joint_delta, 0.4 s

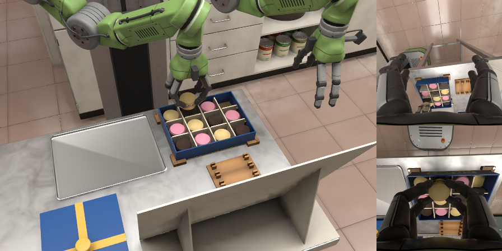R joints -49 -9 52 76 104 165 61, 345 101 961, 0 -1 -100, -5 100 -1, 22, tips 19 -19 146, 18 19 146, -18 20 145, -18 -20 146. L joints 29 -13 80 51 75 -165 -141, 448 401 1034, 0 0 -100, 99 -13 0, 126, tips 19 73 147, 18 -74 146, -18 -74 146, -18 74 146. Torso joints 782. Base. Camera 1014 -100 1630, -64 19 -75, 28 96 1

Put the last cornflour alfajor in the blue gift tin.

R430709306476564437631485t499513495i500480492m500480492r500520492 L500499502499501500501500i500500500m500500500r500500500 B500500500
